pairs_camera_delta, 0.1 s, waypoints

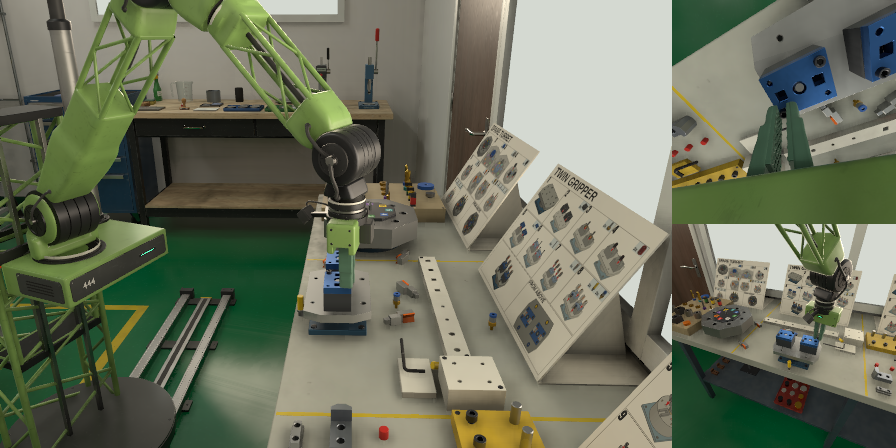R 20 113 916, 1 93 35, 21 -35 91, 8. Camera 535, 0 -94 -35

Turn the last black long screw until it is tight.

position x=+0 y=-1 z=+0 rotation rx=+0.0 ry=-4.1 rz=-1.3 grip=-8
